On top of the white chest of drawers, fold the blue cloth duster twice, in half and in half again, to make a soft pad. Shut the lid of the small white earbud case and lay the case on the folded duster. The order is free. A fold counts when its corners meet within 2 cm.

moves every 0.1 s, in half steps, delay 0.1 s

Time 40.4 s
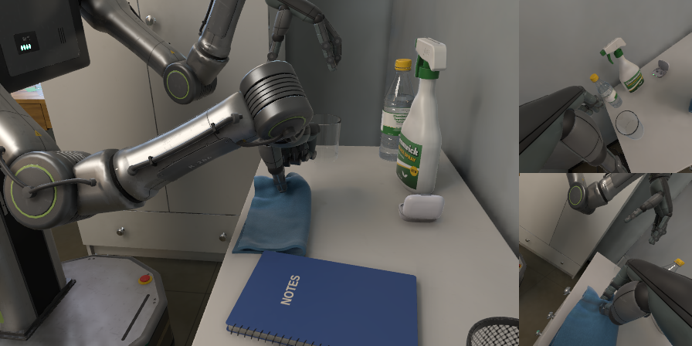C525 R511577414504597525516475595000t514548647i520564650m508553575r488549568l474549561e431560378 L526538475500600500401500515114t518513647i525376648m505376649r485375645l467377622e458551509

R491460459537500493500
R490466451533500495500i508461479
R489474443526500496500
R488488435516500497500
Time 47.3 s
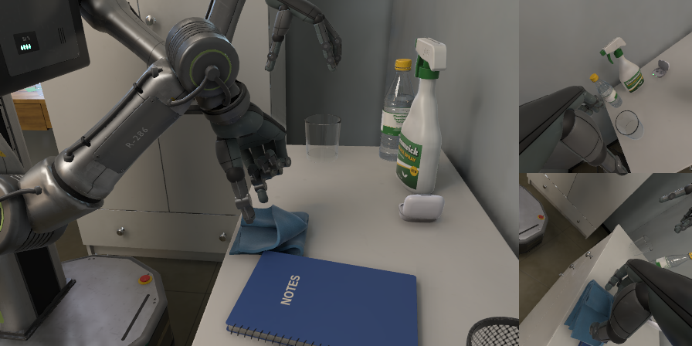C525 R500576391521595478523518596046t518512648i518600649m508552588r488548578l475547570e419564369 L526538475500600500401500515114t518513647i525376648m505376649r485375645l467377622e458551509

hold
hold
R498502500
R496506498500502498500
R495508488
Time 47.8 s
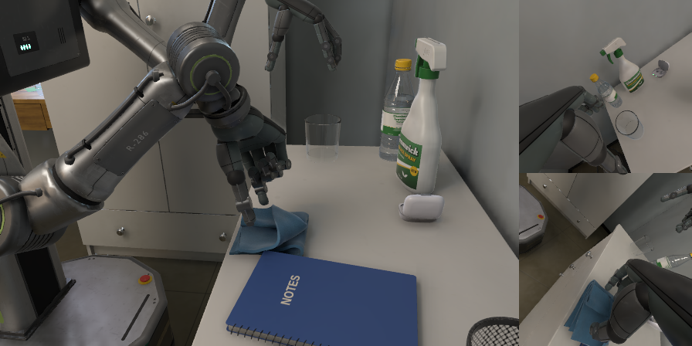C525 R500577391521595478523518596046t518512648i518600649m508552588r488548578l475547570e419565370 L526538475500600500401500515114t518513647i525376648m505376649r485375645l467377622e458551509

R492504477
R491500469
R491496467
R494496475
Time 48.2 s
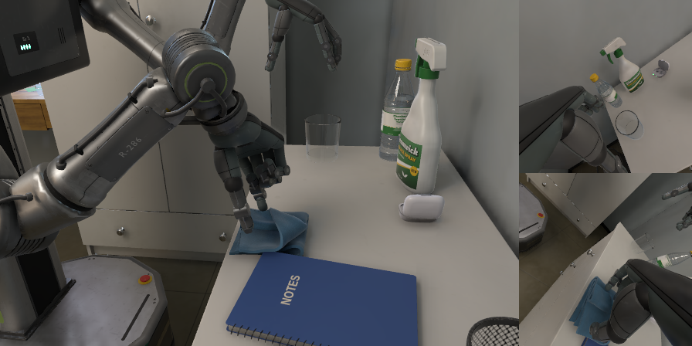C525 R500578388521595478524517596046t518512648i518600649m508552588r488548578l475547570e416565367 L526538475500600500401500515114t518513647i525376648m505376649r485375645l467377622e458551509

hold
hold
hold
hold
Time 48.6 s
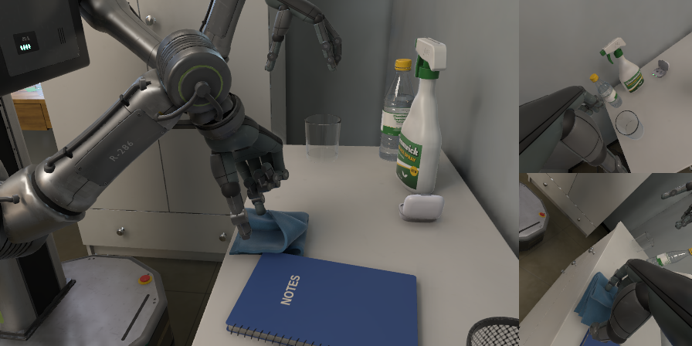C525 R499578384521595478524517596046t518512648i518600649m508552588r488548578l475547570e415564365 L526538475500600500401500515114t518513647i525376648m505376649r485375645l467377622e458551509

R495500490
R494500475
R491502463
R490500457
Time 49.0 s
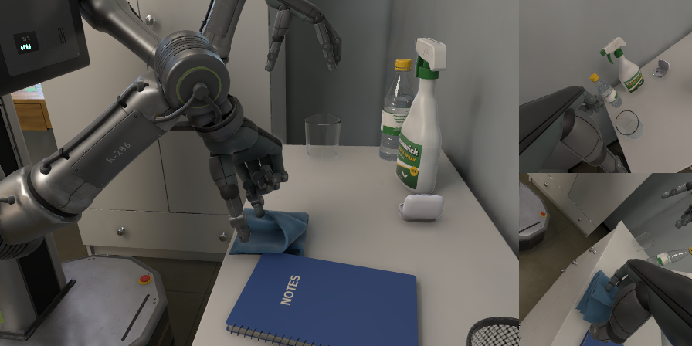C525 R499578382521595478523517596046t518512648i518600649m508552588r488548578l475547570e414564363 L526538476500600500401500515114t518513647i525376648m505376649r485375645l467377622e458551509

R490500457
R488496457
R488494457
R488492457498498500500
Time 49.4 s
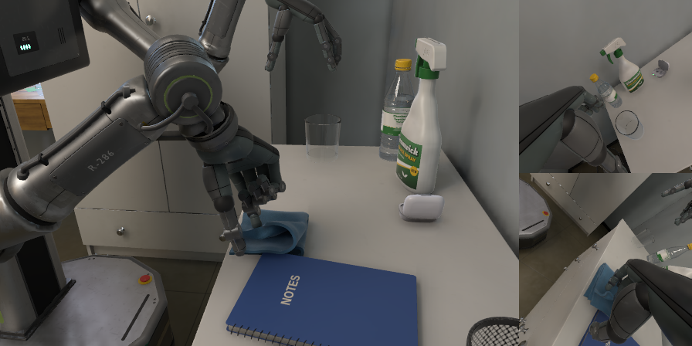C525 R497578375521595478523517596046t518512648i518600649m508552588r488548578l475547570e411561358 L526538475500600500401500515114t518513647i525376648m505376649r485375645l467377622e458551509

R489490459
R491488463
R492490475
hold
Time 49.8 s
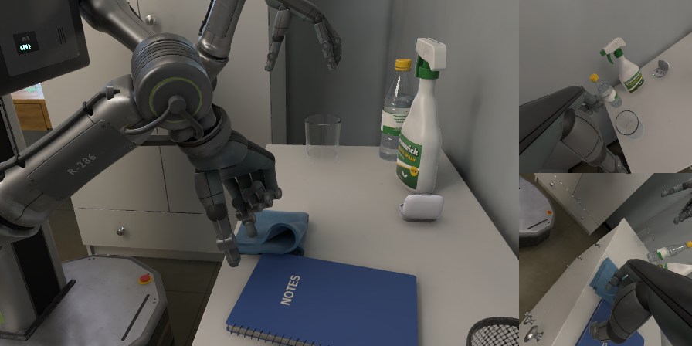C525 R496577368522595477523518596046t518512648i518600649m508552588r488548578l475547570e409558353 L526538475500600500401500515114t518513647i525376648m505376649r485375645l467377622e458551509

R496496496
hold
hold
hold
R495498484
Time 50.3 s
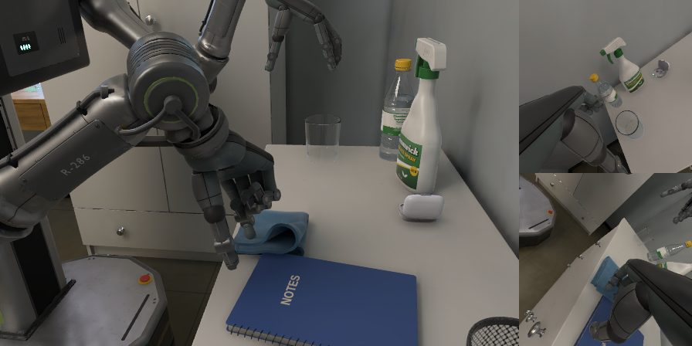C525 R495577367522595477523518596046t518512648i518600649m508552588r488548578l475547570e408557352 L526538475500600500401500515114t518513647i525376648m505376649r485375645l467377622e458551509

R493500463502502502500
R492510453
R491520459
R494526479
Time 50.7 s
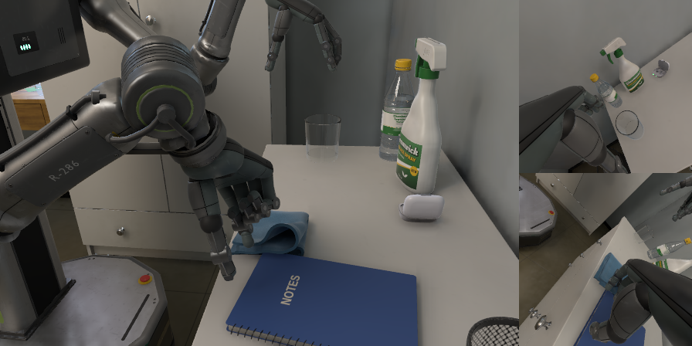C525 R494578361520595478523517596046t518512648i518600649m508552588r488548578l475547570e407555349 L526538475500600500401500515114t518513647i525376648m505376649r485375645l467377622e458551509

R494526496
R495518512
R494510520
R492502525
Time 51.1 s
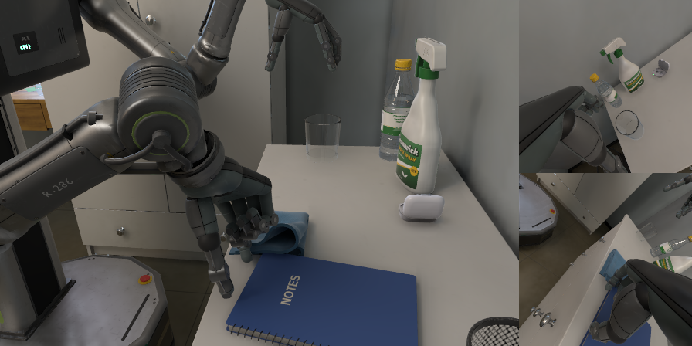C525 R494582360520595478523517596046t518512648i518600649m508552588r488548578l475547570e405557349 L526538475500600500401500515114t518513647i525376648m505376649r485375645l467377622e458551509

R492498525
R492498519
hold
hold
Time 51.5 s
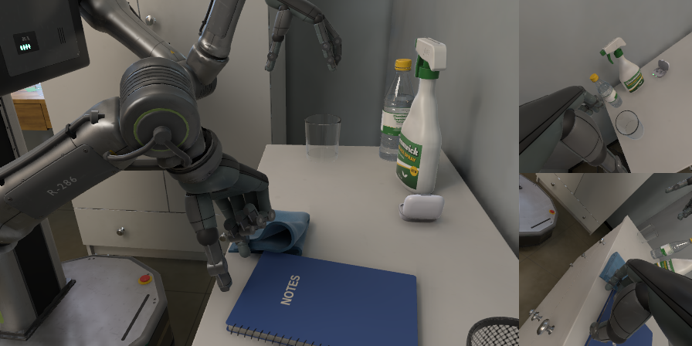C525 R493583363520595478523517596046t518512648i518600649m508552588r488548578l475547570e404559350 L526538475500600500401500515114t518513647i525376648m505376649r485375645l467377622e458551509

hold
R496496504498498498500t500499500i500501500
R496496506t500496500i500504500
hold
R498496502
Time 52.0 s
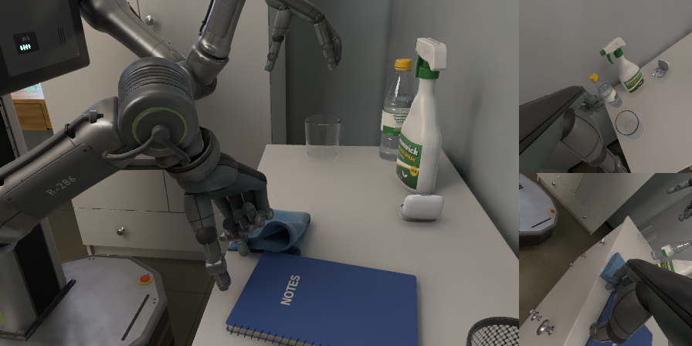C525 R493582364521595477523518596050t518510648i518602649m508552588r488548578l475547570e404559350 L526538475500600500401500515114t518513647i525376648m505376649r485375645l467377622e458551509

R499488490
R502476478502502500500
R511450469510512505500
R519432469517520510500
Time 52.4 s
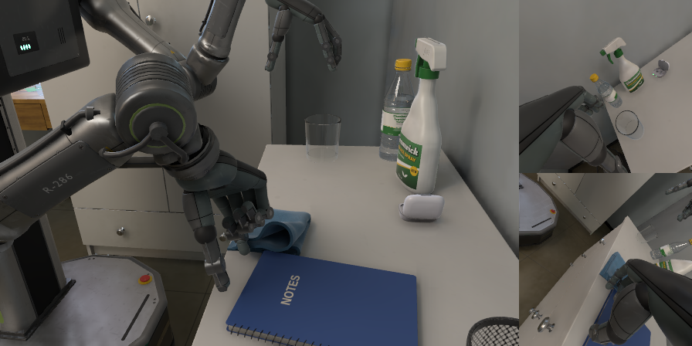C525 R493581362521595478523517596052t518508648i518603649m508552588r488548578l475547570e404558349 L526538475500600500401500515114t518513647i525376648m505376649r485375645l467377622e458551509

R518438479517518510500
R511460489
R502484498
R498494500500502500500
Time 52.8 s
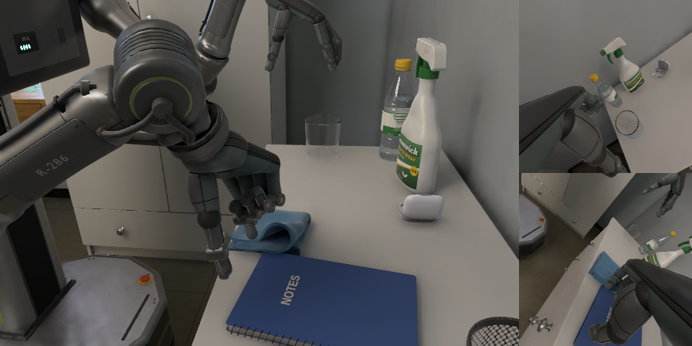C525 R495573359515598484531510595052t518508648i518604649m508552588r488548578l475547570e407550346 L526538475500600500401500515114t518513647i525376648m505376649r485375645l467377622e458551509

R498496502
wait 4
R500498502
hold
hold
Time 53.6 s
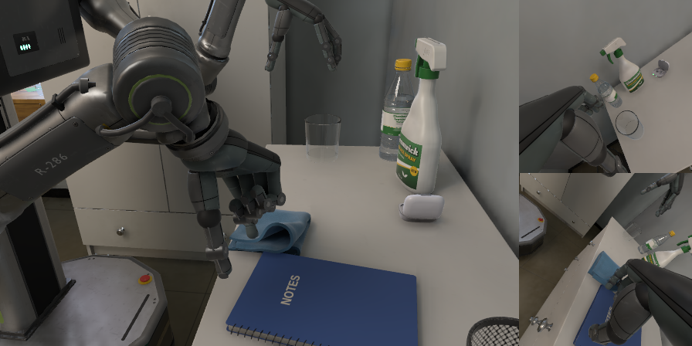C525 R495572358515598484531511594052t518508648i518604649m508552588r488548578l475547570e408550345 L526538475500600500401500515114t518513647i525376648m505376649r485375645l467377622e458551509

R498498504
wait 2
R498498502
R499496510502498498500t500505500i500497500
R500490528506498499500t500508500i500493500
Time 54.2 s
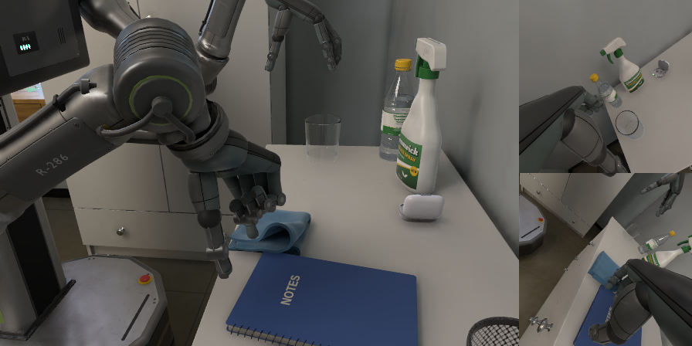C525 R495573359515598484531511594052t518508648i518603649m508552588r488548578l475547570e408550346 L526538475500600500401500515114t518513647i525376648m505376649r485375645l467377622e458551509

R500486544512496497500t500511500i500490500
R499484554514494497500t500512500i500490500
R499488556516494497500t500511500i500490500
R499494554518496498500t500499500i500499500
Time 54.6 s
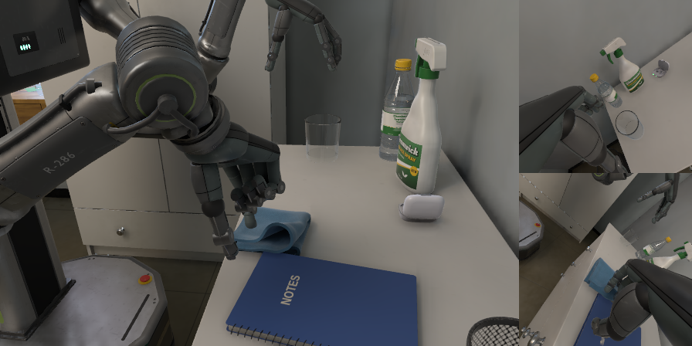C525 R496571365517598490529504596033t518521648i518592649m508552588r488548578l475547570e408551346 L526538475500600500401500515114t518513647i525376648m505376649r485375645l467377622e458551509

R500500550520496496500t501507499i501489499m500500499r500500499l500500499
R498508544520498496500t500499500i500498500m499500500r500500501l500499501
R497518540521498494500t500503500i500495500r500500501
R495528534523498494500t500502500i500497500r500500501l501500501
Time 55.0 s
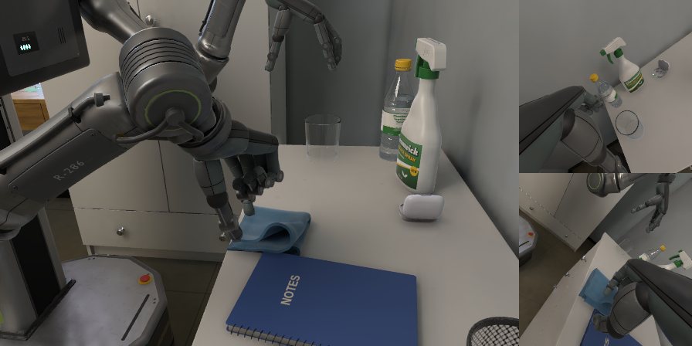C525 R496571373519598501527494596026t518525648i518585649m507552588r488548579l474546571e408554348 L526538475500600500401500515114t518513647i525376648m505376649r485375645l467377622e458551509

R496538526525500494500t501517497i502482496m500500498r500501497l501501498
R496544518525500494500t500500501i500499500m500500501r500500499l501500500
R497548510519500494500t500499500i500502500m500500501
R500548502t499493502i498509502r500500501l500500501
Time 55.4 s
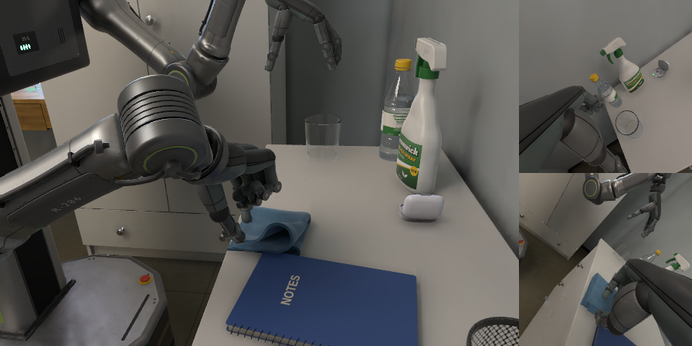C525 R496578378522597514526480594015t518531647i519578648m507552588r488548578l475547570e404558350 L526538475500600500401500515114t518513647i525376648m505376649r485375645l467377622e458551509

R500540498504500498500t500498500
R500524498
R500510500i500501500
hold
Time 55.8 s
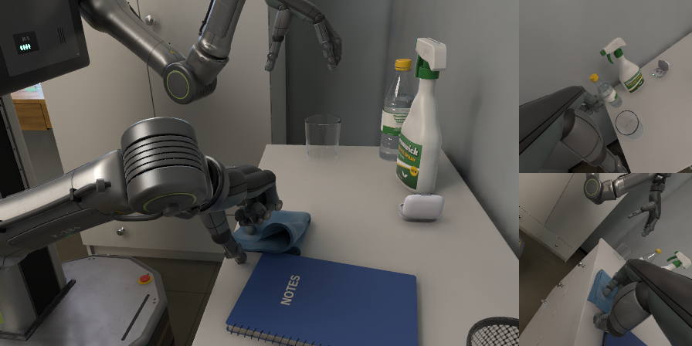C525 R496584378523596517526477594022t518528648i518583649m507552588r488548578l475547571e402561351 L526538475500600500401500515114t518513647i525376648m505376649r485375645l467377622e458551509

R498500502500500500500i500501500
hold
Rt500501501i500498500
R499500506t500504500i500495500
R499498508
R501498510t500505500i500494500
R501496510498500500500t500504500
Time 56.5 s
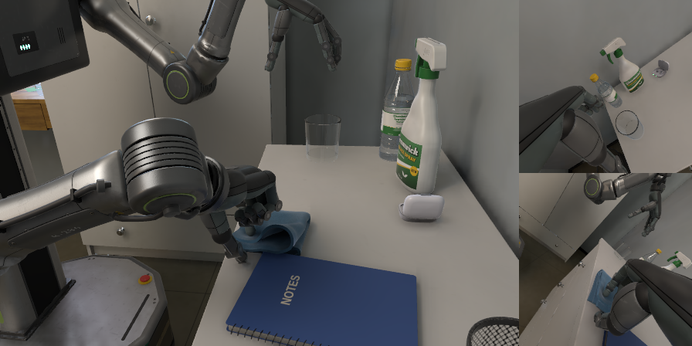C525 R496584378523596517526477594018t518530648i518581649m507552588r488548578l475547571e402561352 L525538475500600500401500515114t518513647i525376648m505376649r485375645l467377622e458551509

R501494510t500505499i500493498
Rt502519495i503480494m500500497r500500497l500500498
R499496506498500500500t503529490i505471489m500500496r500500496l500500497
Rt502521493i503479493l501500497
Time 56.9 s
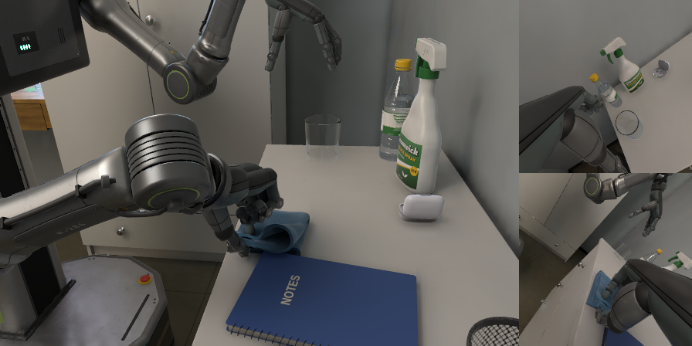C525 R497584379523596517526477594005t518539647i519571648m507552588r488548578l475547571e403562352 L526538476500600500401500515114t518513647i525376648m505376649r485375645l467377622e458551509

Rt501511496i501489496m500500496r500500497l501501497
Rt500506498i500494498m500500496r500500497l501501497
Rt500503500i500497500r500500497
Rt500501500i500499500m500500496r500501497l500500497
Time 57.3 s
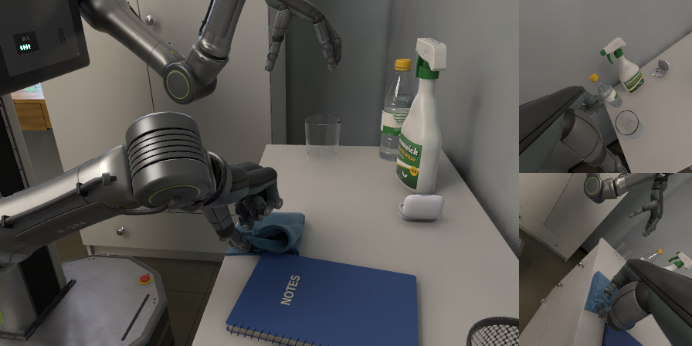C525 R497584379523596516526478594000t519544645i520566647m507552582r488548573l475548566e403562353 L526538475500600500401500515114t518513647i525376648m505376649r485375645l467377622e458551509

R498496502t500499501i499501501r500501497
R498488504t500499501m500501497l500501498
R498480504t500499501i499501501m501500500r499501500l500501500
R496476506500502500500i500501501m500500502r499501502l500500502
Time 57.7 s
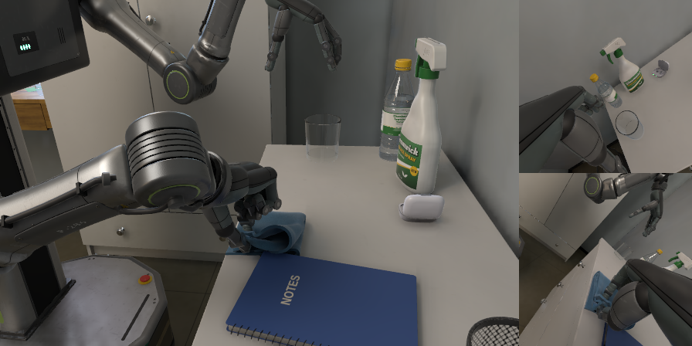C525 R496583379523596516526478594001t518541647i519567648m507552578r489549570l475548563e403562352 L526538475500600500401500515114t518513647i525376648m505376649r485375645l467377622e458551509

R491478507500504500500m500499504r500500503l500499503
R489484507500508500500m500500504r500499504l501499503
R487490507500510500500m500500504l501499503
R490494505m500500503r500500503
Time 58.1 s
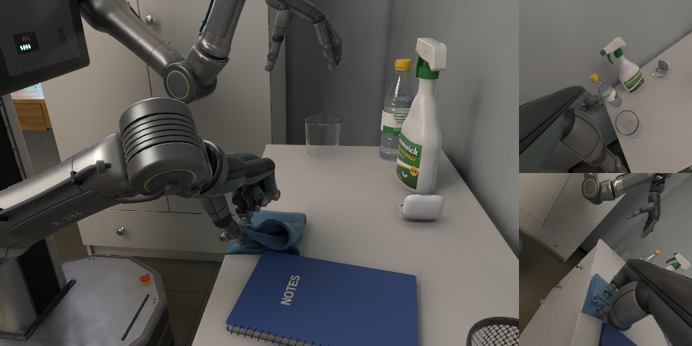C525 R496580380523596516528478593002t518541648i519569649m508552582r488549573l474548566e402561351 L526538475500600500401500515114t518513647i525376648m505376649r485375645l467377622e458551509

Rm500500503r500500502
Rl500500501
Rr500500501
Rl500500501
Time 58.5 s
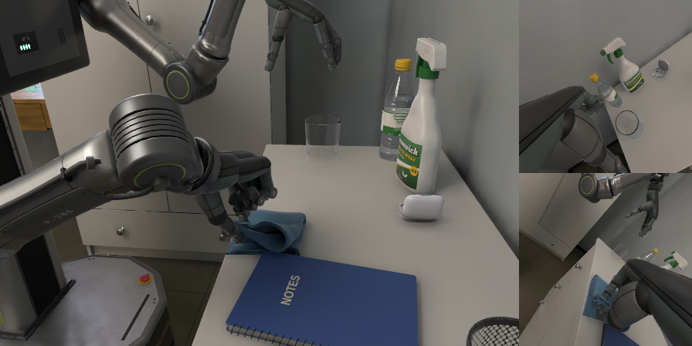C525 R495580381523596515531478592002t518541648i519569649m508552586r488548576l475547569e400562351 L526538475500600500401500515114t518513647i525376648m505376649r485375645l467377622e458551509

Rt500499500r500500501
R498500504496500502500m500500501
R498504504492500503500
R497506506488500505500
R499508506484500505500t500501500
R497508506486500505500
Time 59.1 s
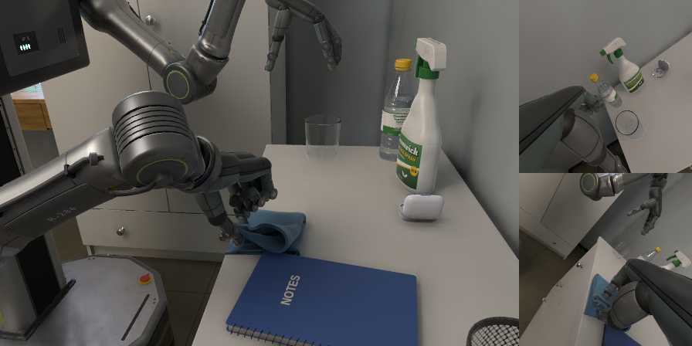C525 R495581381522597512531481593003t518540648i519569649m508552587r488548577l474547569e401562352 L526538475500600500401500515114t518513647i525376648m505376649r485375645l467377622e458551509

hold
hold
hold
hold
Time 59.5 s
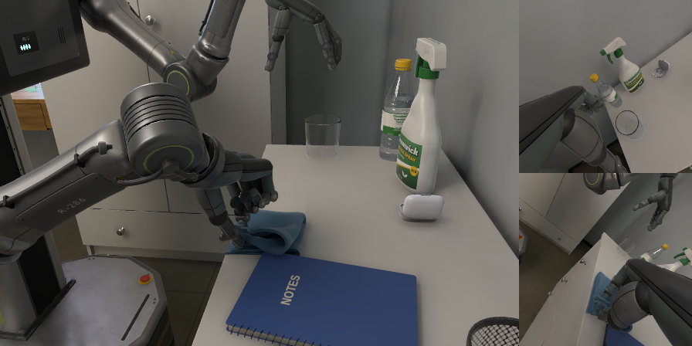C525 R494582381520598506532488594002t518540648i519569649m508552587r488548577l474547569e402563353 L526538475500600500401500515114t518513647i525376648m505376649r485375645l467377622e458551509

R498498500498500500500t500497501i499503501
R498498498496500502500t500485501i499516501m500500501r500500501l500500501
R496498496494500501500t500473501i499529501r500500502
R496496496494500501500t500472499i499530499m499500502
R496496496494500501500t500481499i499522499l501500501
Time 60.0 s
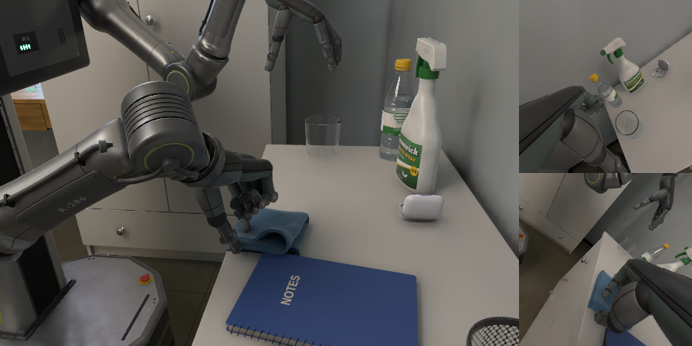C525 R494582380519598504532490594023t518527649i518584650m508552587r488548578l474547570e403563353 L526538475500600500401500515114t518513647i525376648m505376649r485375645l467377622e458551509

R497496494494500501500i500509499
R497496494494500501500
R497496494494500501500
R496496496
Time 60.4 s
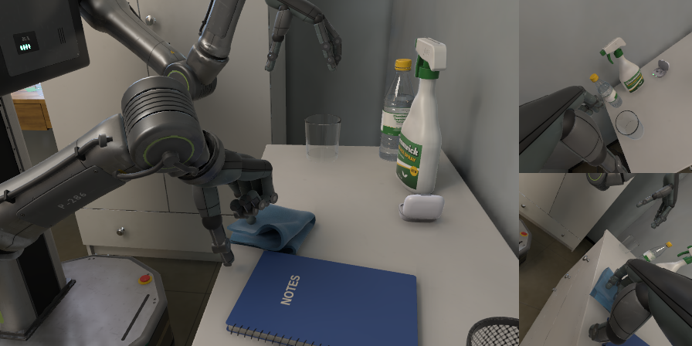C525 R494582379518598501532493595052t518508648i518604649m507552589r488548579l475547571e403562353 L526538475500600500401500515114t518513647i525376648m505376649r485375645l467377622e458551509

R496496496
R496484496
R497468492498500500500
R500440472494506501500
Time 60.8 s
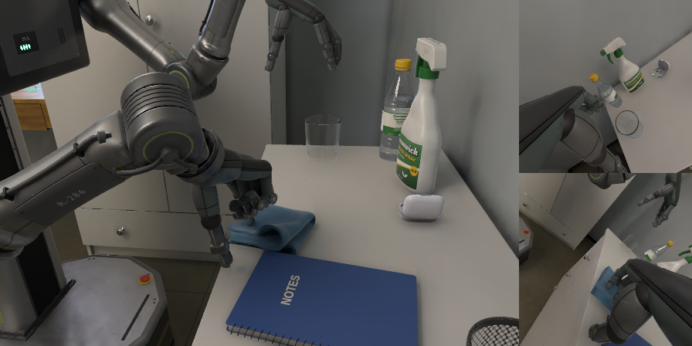C525 R493582378518598500532495595053t518508648i518604649m507552589r488548579l475547571e403562353 L526538475500600500401500515114t518513647i525376648m505376649r485375645l467377622e458551509

R504424452490510503500
R504434456490510503500
hold
R499484492
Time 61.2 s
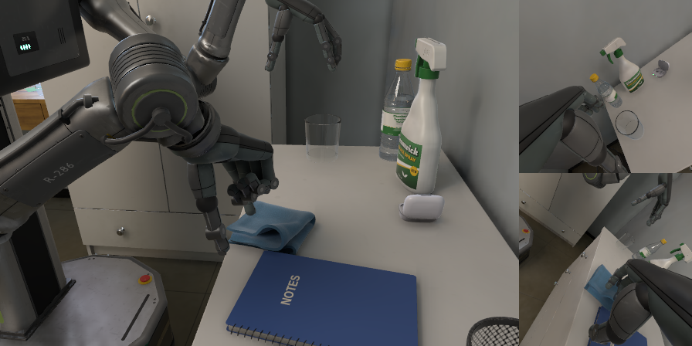C525 R494572372517598495536499593053t518508648i518604649m507552589r488548579l475547571e405555348 L526538475500600500401500515114t518513647i525376648m505376649r485375645l467377622e458551509

hold
hold
hold
R501498516504494498500t500505500i500497500
R503500530508488499500t500509500i500493500
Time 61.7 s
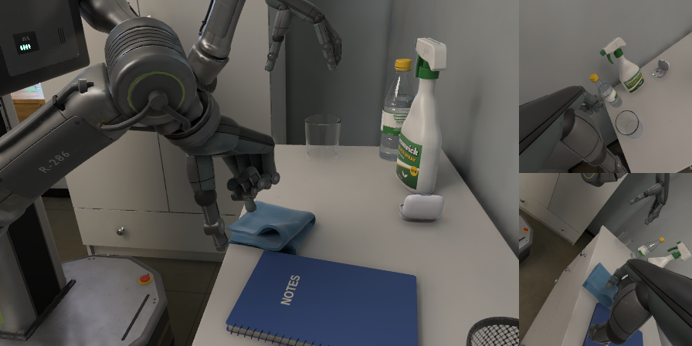C525 R494570370516598493536500593053t518508648i518604649m507552589r488548579l475547571e405554347 L526538475500600500401500515114t518513647i525376648m505376649r485375645l467377622e458551509

R505500541510484497500t500512500i500490500
R506502543510482497500t500512500i500489500
R504502543510484497500t500510500i500489500
R504504543510484497500t500509500i500489500
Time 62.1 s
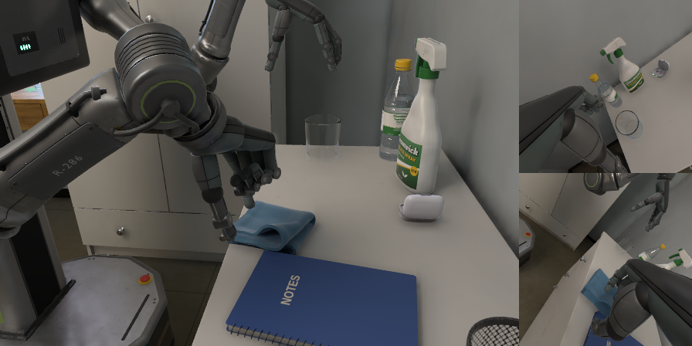C525 R495571375518598499529495595036t518519648i518594649m507552589r488548579l475547571e407555349 L526538475500600500401500515114t518513647i525376648m505376649r485375645l467377622e458551509

R505508539510486497500t500509500i500489500
R503512534508488499500t500503499i500495499m500500499r500500499
R504516528508490499500t502515496i502483496m501500497r500500497l500500498
R502520524506490499500t500499500i499498500m501500500r500499500l500499500
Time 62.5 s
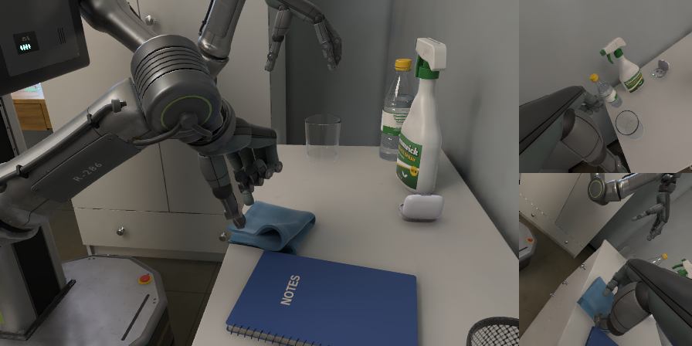C525 R496572382519598506521490597019t518530648i518582649m507552588r488548579l475547571e410557353 L526538475500600500401500515114t518513647i525376648m505376649r485375645l467377622e458551509

R500524518506492499500t500498501i499502501m500500501
R499530514506494499500t500509498i501491498m500500499r500500499l500500499
R497532508504496498500t500498501i500502501m500500501r500500501l500500501
R497532506t500503500i500498500m500500501r500501500l500501500
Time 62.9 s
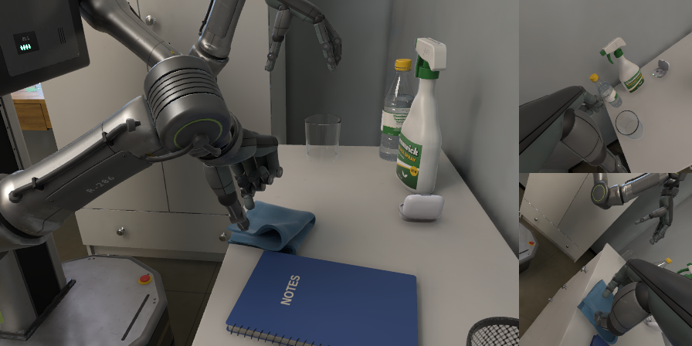C525 R497576385519598511516486598013t518533647i519577648m508552588r488547578l475546570e410560356 L526538475500600500401500515114t518513647i525376648m505376649r485375645l467377622e458551509

R498526504502498500500t499494502i498508502r500500501l500500501
R500520504i499504500
R500514504
R498510504
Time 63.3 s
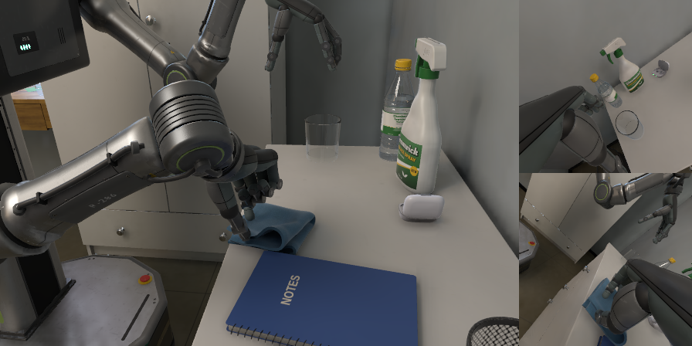C525 R497581386519597513515484598014t518533648i518578649m508552589r489548578l474547571e409562357 L526538475500600500401500515114t518513647i525376648m505376649r485375645l467377622e458551509

R498506502
R498502502
Rt500499500
hold
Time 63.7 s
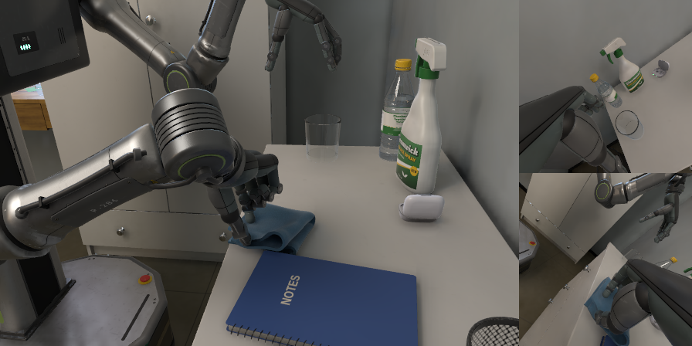C525 R497583386519597513515484598015t518532648i518579649m508552589r489548578l474546571e409562358 L526538475500600500401500515114t518513647i525376648m505376649r485375645l467377622e458551509

hold
R498498502i504493501
hold
Ri504492500
Ri503494499
Ri503496499
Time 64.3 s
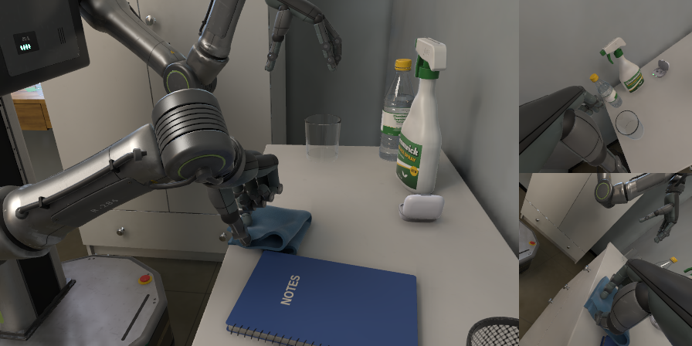C525 R497583386519597513515484598013t518532648i522573650m508552589r489548578l474546571e409563358 L526538475500600500401500515114t518513647i525376648m505376649r485375645l467377622e458551509

hold
hold
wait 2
R497496506486500501500
R499494508472500502500
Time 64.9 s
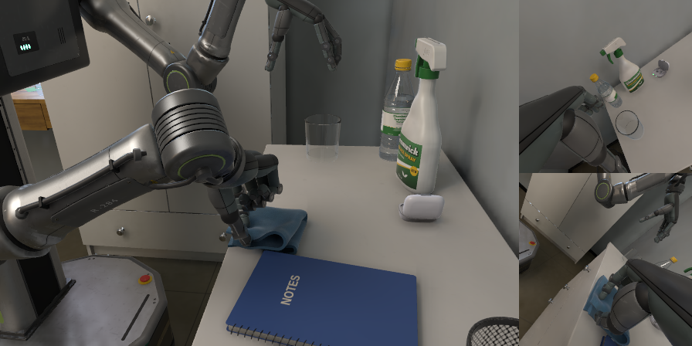C525 R497583386519597513515484598012t517531648i525570649m508552589r489548578l474546571e409563358 L526538475500600500401500515114t518513647i525376648m505376649r485375645l467377622e458551509

R501492512459500505500
R501490512459500505500
R499482510469504505500
R498472502484510503500
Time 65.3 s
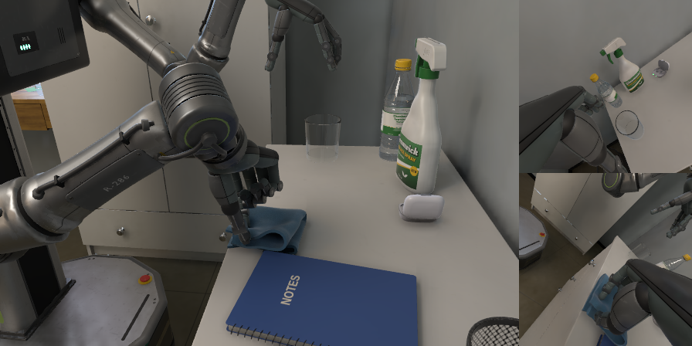C525 R497582386517598496515502599012t517531648i525570649m508552589r489548578l474546571e413564362 L526538476500600500401500515114t518513647i525376648m505376649r485375645l467377622e458551509

R502452476498518500500
R506436448506528499500
R510436425512534497500
R509450416514534495500
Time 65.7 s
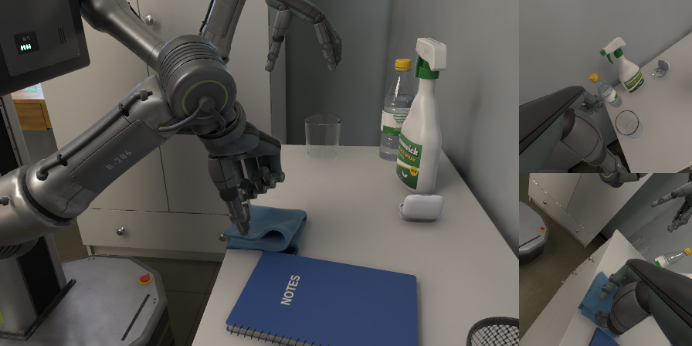C525 R497576383516598489523507597011t517531648i525569649m508552589r489548578l474546571e414561360 L526538475500600500401500515114t518513647i525376648m505376649r485375645l467377622e458551509

R505472438510524495500
hold
hold
R500496502
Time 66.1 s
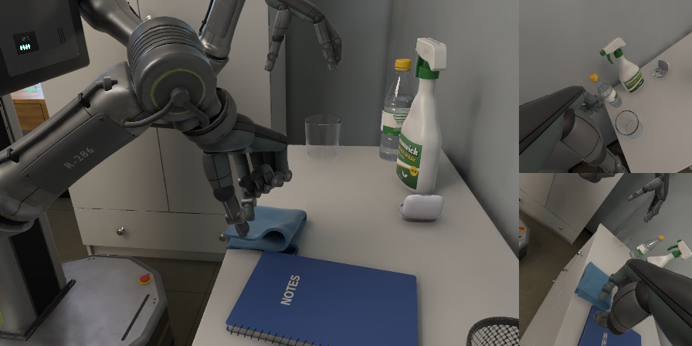C525 R498570372516598493538500593011t517531648i525569649m508552589r489548578l474546571e410554350 L525538475500600500401500515114t518513647i525376648m505376649r485375645l467377622e458551509

hold
hold
R472502518500500498500 L498498502
R447508534498500496500
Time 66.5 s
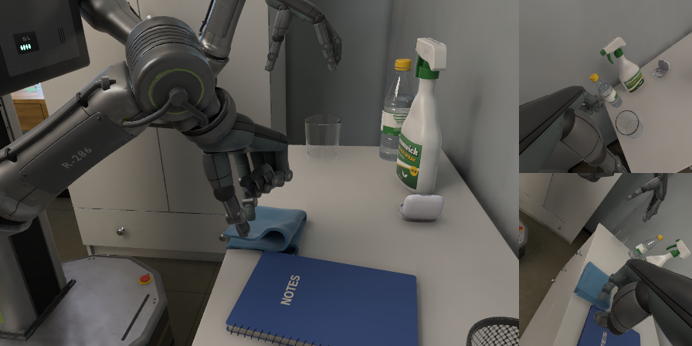C525 R499570372516598493538500592011t517531648i525569649m508552589r489548578l474546571e410554350 L526538476500600500401500515114t518513647i525376648m505376649r485375645l467377622e458551509

R424522548499500492500
R419534549497500492500
R436556543497500490500
R459568533497500492500
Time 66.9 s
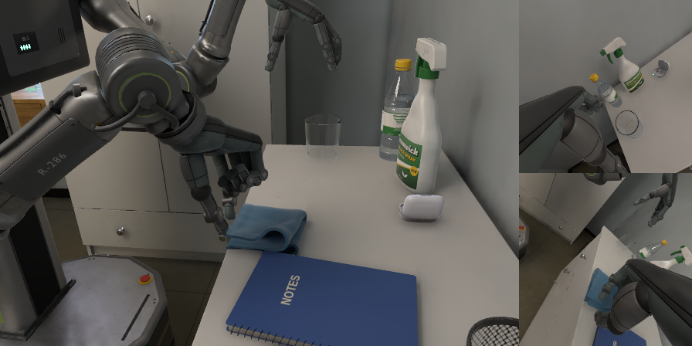C525 R489573378520598491539500592011t517531648i525569649m508552589r489548578l474546571e400560349 L526538476500600500401500515114t518513647i525376648m505376649r485375645l467377622e458551509

R487556517499500494500
R504532504
R512510495
R513502491
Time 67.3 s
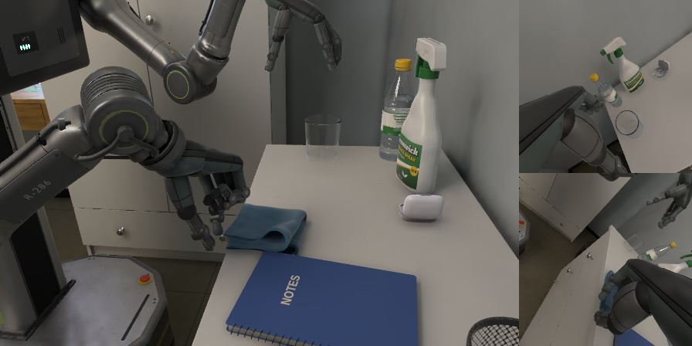C525 R485582382524597490539500592011t517531648i525569649m508552589r489548578l474546571e393567352 L526538476500600500401500515114t518513647i525376648m505376649r485375645l467377622e458551509

R511498489
R509498491
R506496495
hold
